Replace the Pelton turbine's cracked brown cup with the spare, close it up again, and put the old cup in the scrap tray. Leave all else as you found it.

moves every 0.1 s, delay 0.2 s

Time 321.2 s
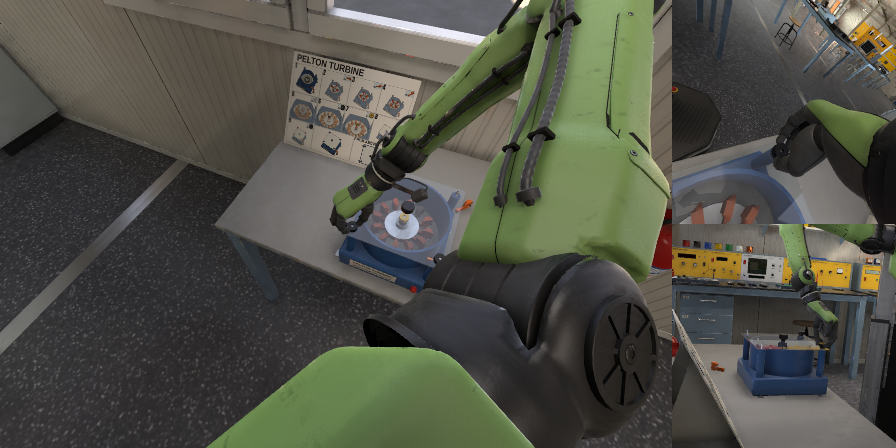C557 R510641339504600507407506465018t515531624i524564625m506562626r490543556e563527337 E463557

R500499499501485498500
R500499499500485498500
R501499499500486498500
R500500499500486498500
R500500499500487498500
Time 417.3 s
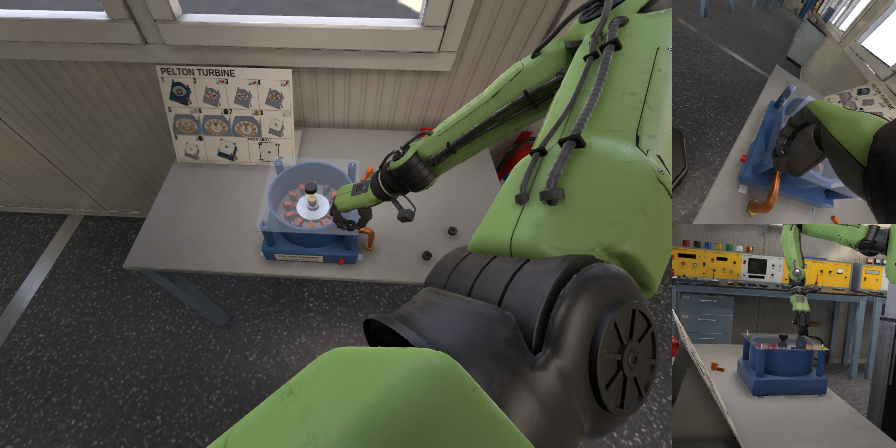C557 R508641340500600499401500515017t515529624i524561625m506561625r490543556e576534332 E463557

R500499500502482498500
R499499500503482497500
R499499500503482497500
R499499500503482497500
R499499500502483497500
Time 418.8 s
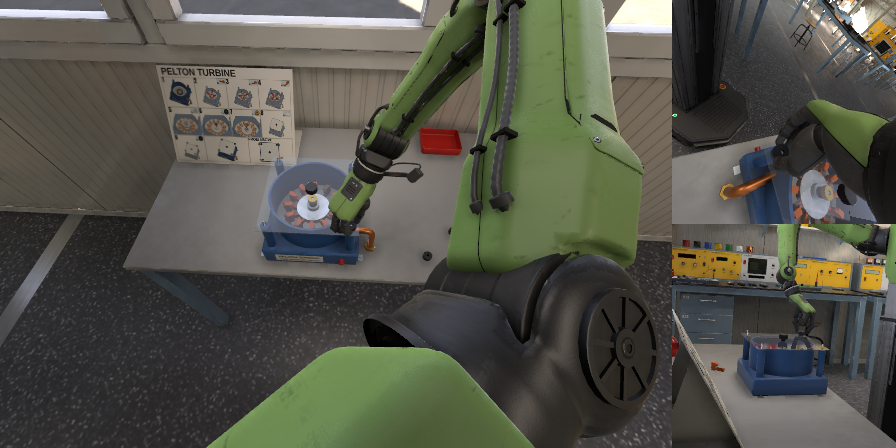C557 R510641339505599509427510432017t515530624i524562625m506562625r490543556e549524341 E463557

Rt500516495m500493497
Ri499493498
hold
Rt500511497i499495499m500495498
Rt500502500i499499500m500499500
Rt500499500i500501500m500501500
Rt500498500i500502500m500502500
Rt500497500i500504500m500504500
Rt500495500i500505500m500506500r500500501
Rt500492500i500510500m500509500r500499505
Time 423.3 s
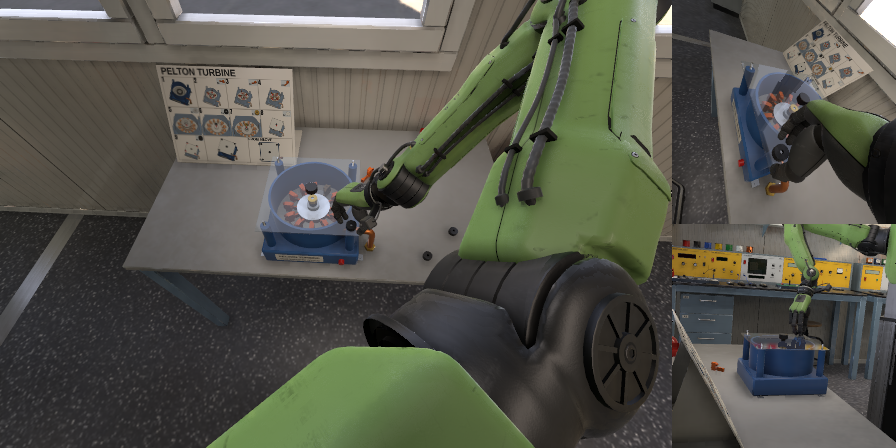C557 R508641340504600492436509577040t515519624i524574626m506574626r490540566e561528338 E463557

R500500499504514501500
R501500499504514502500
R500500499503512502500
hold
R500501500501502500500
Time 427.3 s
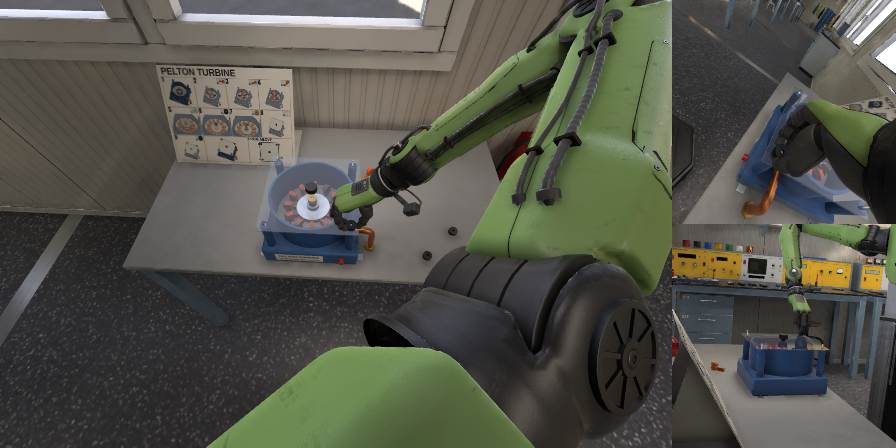C557 R509641339500600500400500501017t516529624i524561625m506561625r490542556e574533333 E463557

R500499499503482497500
R500499500503482497500t499520493
R499499500502483498500
R499499499502483498500
R500499500502483497500
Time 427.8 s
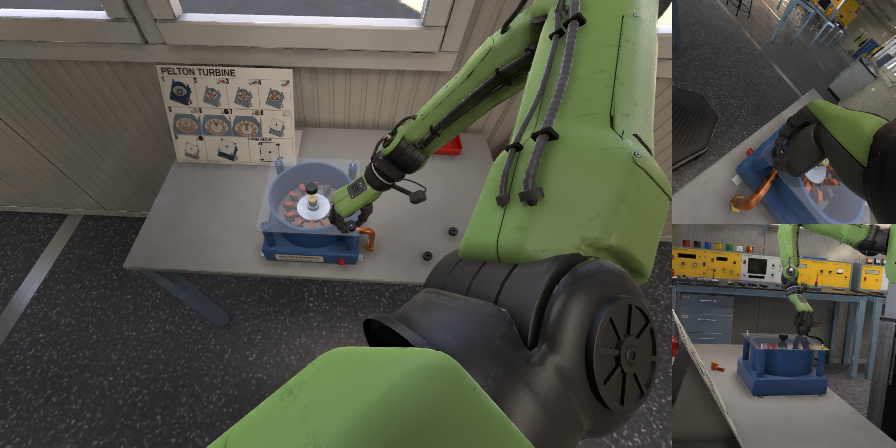C557 R509641339504600506405506469017t515530624i524561625m506562625r490543556e565528337 E463557

R500499500501484497500
R499500500501485498500
R499500501501485498500
R500499501500485498500
R499499501500486498500
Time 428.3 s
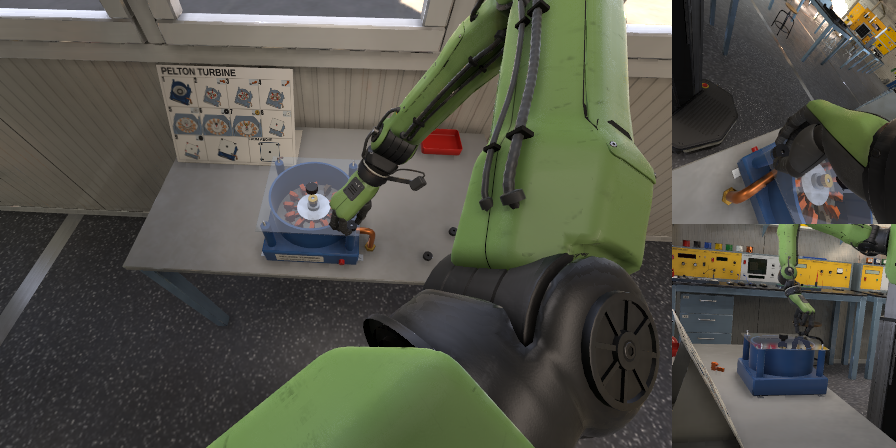C557 R510640339505599509418510443017t514530624i524561625m506562625r490543556e554525340 E463557

R499500501500489498500
R500500501500494499500
hold
hold
Rt500513496i498493498m500493497
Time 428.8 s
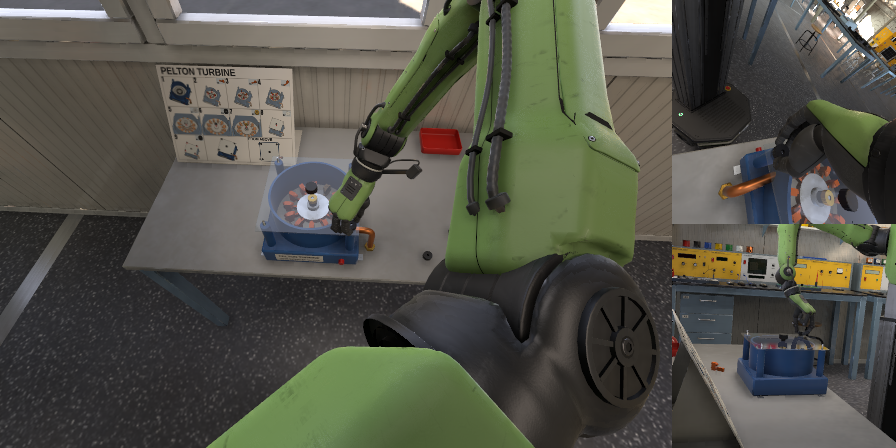C557 R510640339505599509429510431017t514530624i524561625m506562625r490543556e548524341 E463557

Rt500503499i500498499m500498499
Rt500499500i500501500m500501500
Rt500498500i500502500m500502500
Rt500497500i500503500m500503500
Rt500495500i500506500m500506500r500499501
Rt500492500i500511500m500511500r500498505
Ri499509500m500508500r500499505
Ri499505500r500499505
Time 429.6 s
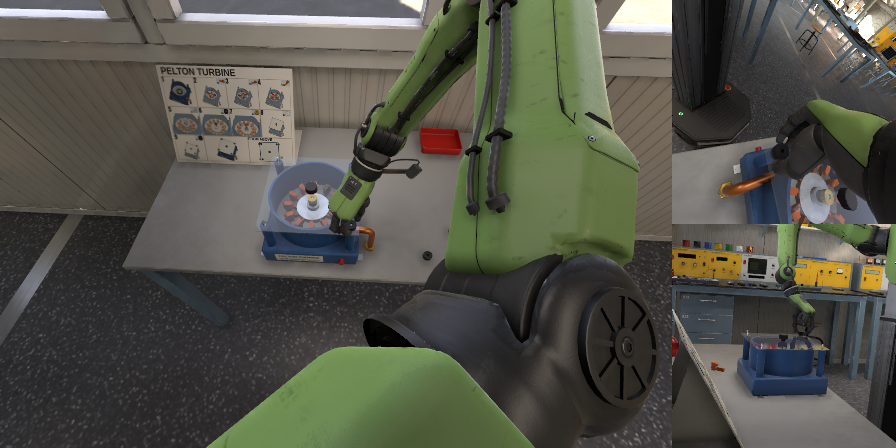C557 R510640339505599510428511431032t515523624i525569625m506570625r490542557e548524341 E463557

Rr500499505
R500499499500501500500r500499505
R500499500501506500500r500499503
R500499500501511501500m501500500
R500499500500514502500
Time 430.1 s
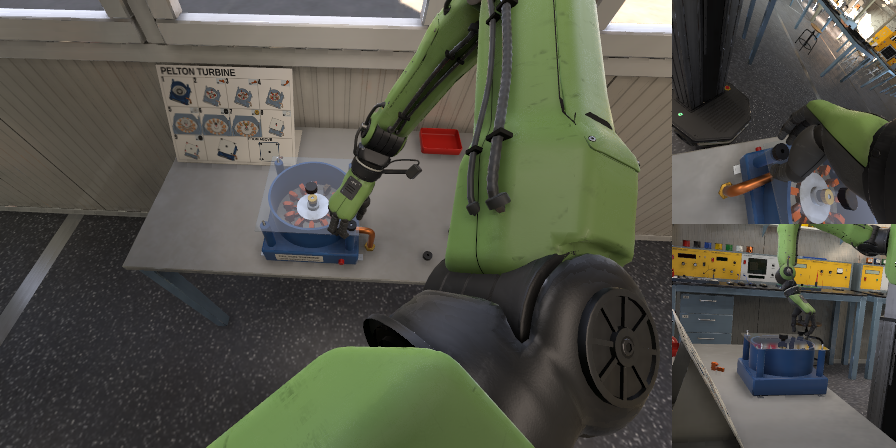C557 R510641339506599510426511434040t514519624i524574625m506574625r490540565e549524341 E463557

R500500500500515502500
R500500500500515501500
R500500500500515502500
R499500500499516502500
R500500500498517502500
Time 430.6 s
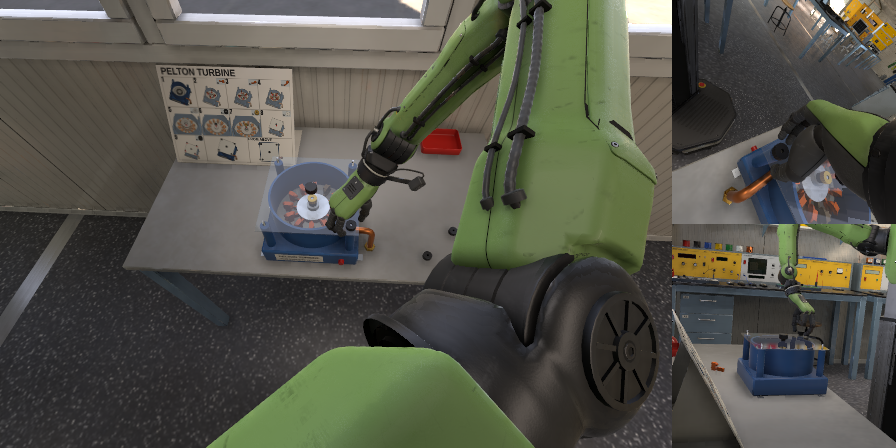C557 R509641339505600508411509455040t514519624i524574625m507574625r490540566e559526338 E463557

R500500500498517503500
R500500500498517503500
R500500501497517503500
R500501500497518503500
R500501500497518502500
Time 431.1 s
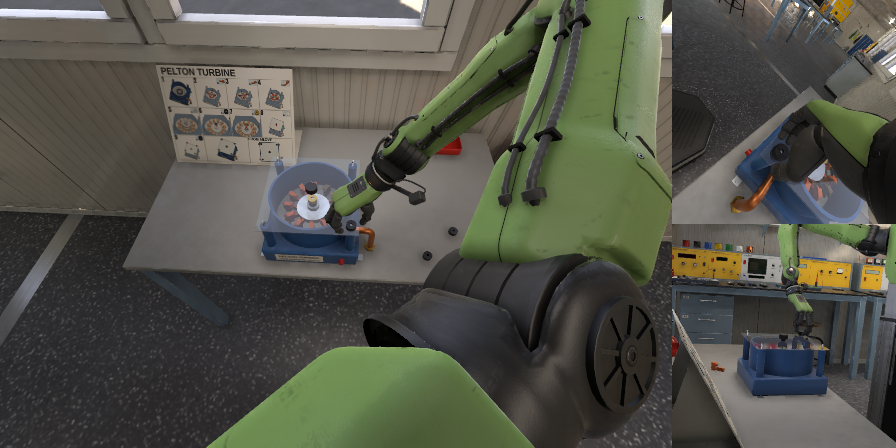C557 R509640339502600503401503485040t514519624i524574625m507574625r490540566e570530335 E463557

R500501500497518502500
R499501501499518501500
R499502500500519500500
R500501499501519500500
R500499499502518500500
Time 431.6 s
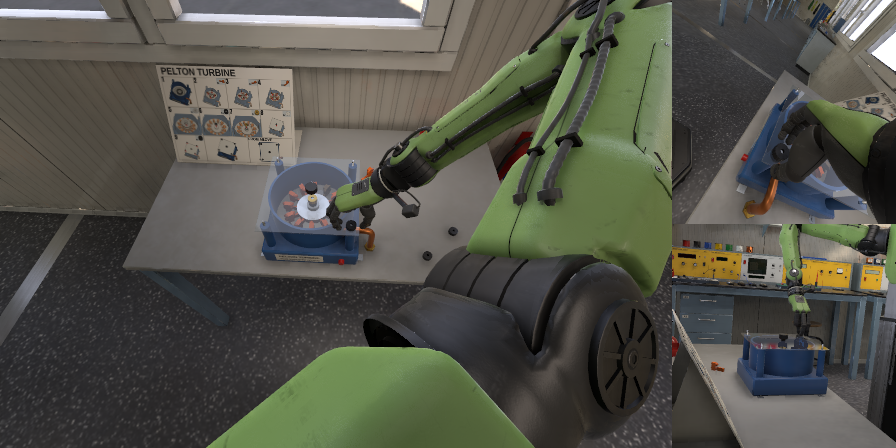C557 R508641340500600499402500519040t514519624i524574625m507574625r490540566e577535331 E463557

R500498500500518500500
R500498500498518500500
R500499500497518500500
R500499500496518499500
R500499501496518497500
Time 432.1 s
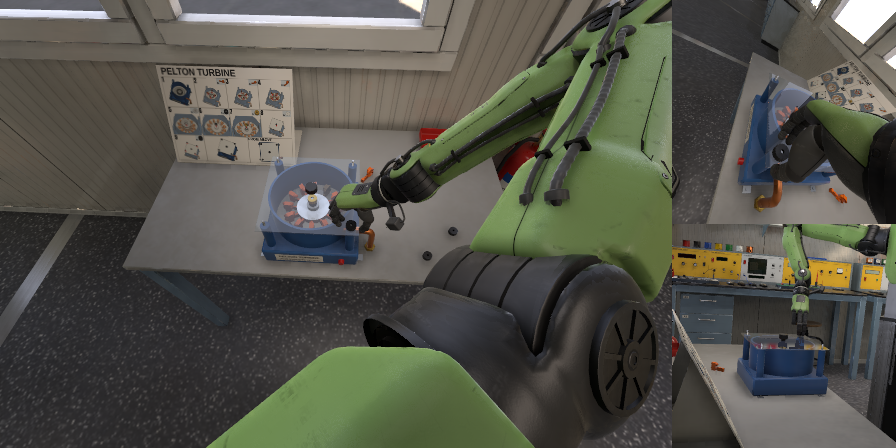C557 R508641340500600498414501550040t514519624i524574625m507574625r490540566e580537330 E463557

R499499501496517496500
R498500501498516496500
R498500500500516496500
R499501500501516496500
R500501499503516497500
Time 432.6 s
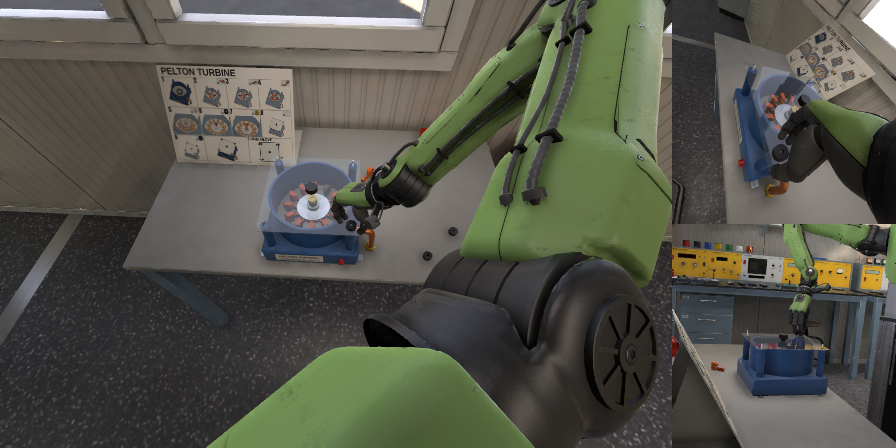C557 R508640340503600492432508572040t514519624i524574625m507574625r490540566e570531335 E463557

R500500499504515499500
R500500499504514501500
R500500499504514502500
R500501499503512502500
hold
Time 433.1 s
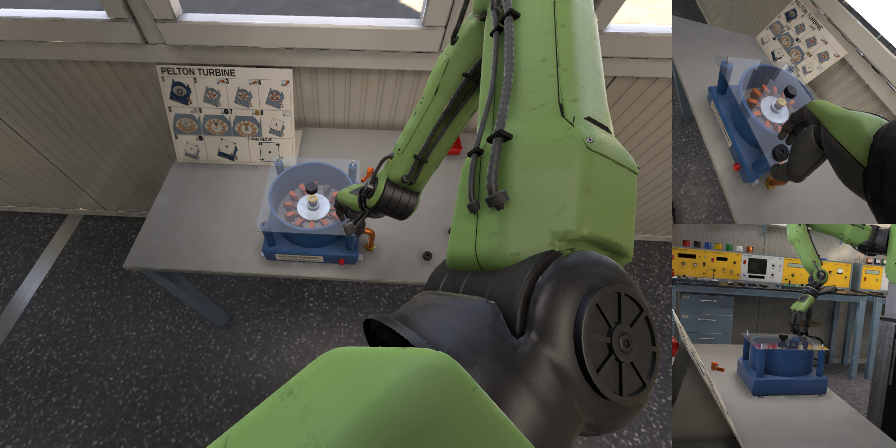C557 R508641340503600497457504590040t514519624i524574625m507574625r490540566e548527342 E463557

hold
R500500499500500500500
Rt501505500i500495500m500495500
R500500500
Ri500495500m500495500
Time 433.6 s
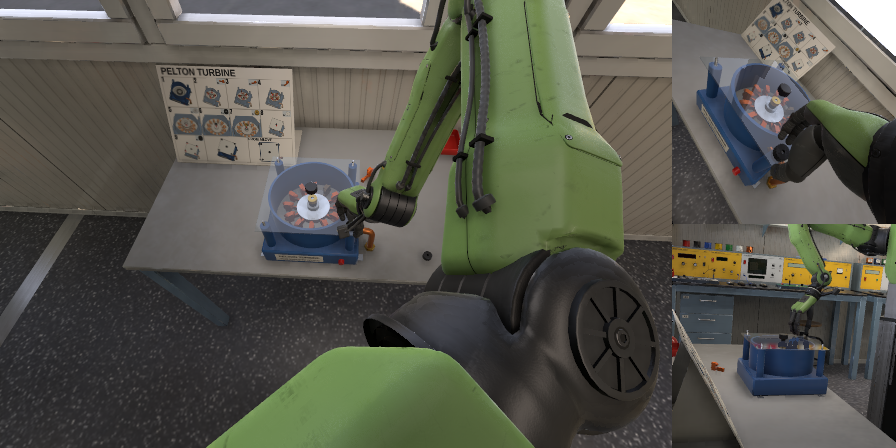C557 R508641340502600498462503592038t515520624i524573625m507573625r490540566e544528343 E463557

Rt500504500i500495500m500495500
Ri500495500m500495500
Rt500503500i500495500m500495500
Rt500504500i500495500m500494500
Rt500504500i500495500m500494500
